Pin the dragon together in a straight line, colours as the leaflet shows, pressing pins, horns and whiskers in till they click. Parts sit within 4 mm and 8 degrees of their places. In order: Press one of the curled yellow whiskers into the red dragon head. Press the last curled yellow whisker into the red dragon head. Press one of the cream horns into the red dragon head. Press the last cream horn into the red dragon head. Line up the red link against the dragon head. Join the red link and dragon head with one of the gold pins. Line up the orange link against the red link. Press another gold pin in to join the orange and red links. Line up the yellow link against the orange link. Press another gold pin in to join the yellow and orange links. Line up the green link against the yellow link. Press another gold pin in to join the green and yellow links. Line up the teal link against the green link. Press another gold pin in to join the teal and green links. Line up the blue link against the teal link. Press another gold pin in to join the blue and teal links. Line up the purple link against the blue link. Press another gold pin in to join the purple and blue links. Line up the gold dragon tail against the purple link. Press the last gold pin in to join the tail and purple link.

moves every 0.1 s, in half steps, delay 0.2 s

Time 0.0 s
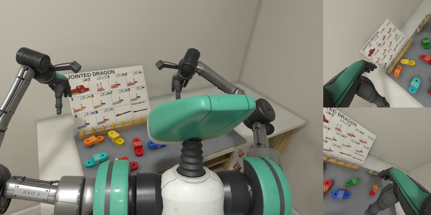C532 R520610456500600501491499600096t515488623i521606624m504606625r487607622l472604602e595608422 L419605420499600500508500400096t515512623i521394624m504394625r487393622l472396602e400614338

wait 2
R496502500499498503500
R489504500498496505500
R482506498497494510500e504504500
R476508498496494512500e508504499
R469510497494492517500e506504500
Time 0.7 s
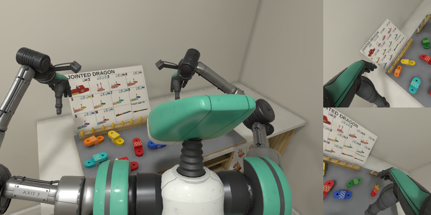C532 R519611456497600499489500599096t515488623i521606624m504606625r487607622l472604602e595609422 L419605420499600500508500400096t515512623i521394624m504394625r487393622l472396602e400614338

R460512496491490522500e506504500
R455516493490488525500e509510501
R450514491488488530500e507512502
R444510487485486535500e509512501
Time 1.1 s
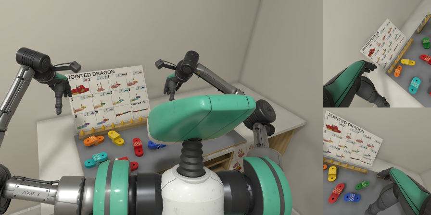C532 R511613455485599494483503598096t515488623i521606624m504606625r487607622l472604602e596609422 L419605420499600500508500400096t515512623i521394624m504394625r487393622l472396602e400614338

R440506482481486541500e511518502
R437502479478488544500e511518502
R436496477473490548500e513518501
R437484474470490552500e515514499
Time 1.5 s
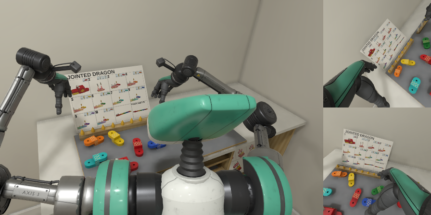C532 R499615451463591481472509596096t515488623i521606624m504606625r487607622l472604602e598612423 L419605420499600500508500400096t515512623i521394624m504394625r487393622l472396602e399614338

R439478473468492557500e515520501 L501498497
R445466478463496561500e517522500
R451458484457498563500e517526500
R462444495454502566500e516522498
